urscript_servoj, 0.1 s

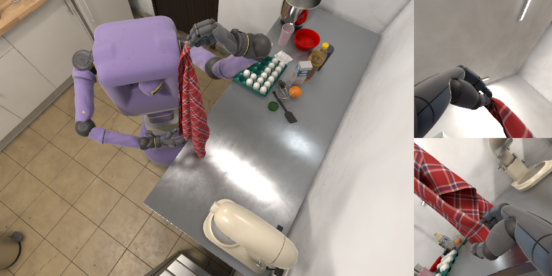R joints 72 17 -104 86 -138 -23 -64, 412 131 1042, -54 84 0, 84 54 -1, 35, tips 17 15 106, 26 65 106, 7 65 106. L joints 117 12 12 42 98 -87 -24, 444 217 1688, 2 -97 -26, 0 26 -97, 0, tips 16 -35 106, 26 -42 107, 7 -42 107. Torso joints 405. Camera 917 150 2161, -37 9 -92, 21 98 1
servoj([1.2609, 0.3037, -1.8169, 1.5069, -2.4028, -0.4012, -1.1211]) # right
rq_move(148) # right
set_thumb([0.017, 0.015, 0.106]) # right
set_index([0.026, 0.065, 0.106]) # right
set_middle([0.007, 0.065, 0.106]) # right
servoj([2.0368, 0.2156, 0.2055, 0.7269, 1.7029, -1.5118, -0.4138]) # left
rq_move(255) # left
set_thumb([0.016, -0.035, 0.106]) # left
set_index([0.026, -0.042, 0.107]) # left
set_middle([0.007, -0.042, 0.107]) # left
set_torso([0.405])

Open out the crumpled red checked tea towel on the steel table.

rq_move(179) # right
set_thumb([0.017, 0.020, 0.105]) # right
set_index([0.026, 0.060, 0.106]) # right
set_middle([0.007, 0.060, 0.106]) # right
servoj([2.0372, 0.2153, 0.2058, 0.7259, 1.7035, -1.5118, -0.4143]) # left
set_thumb([0.022, -0.071, 0.085]) # left
set_index([0.026, -0.019, 0.090]) # left
set_middle([0.007, -0.028, 0.099]) # left
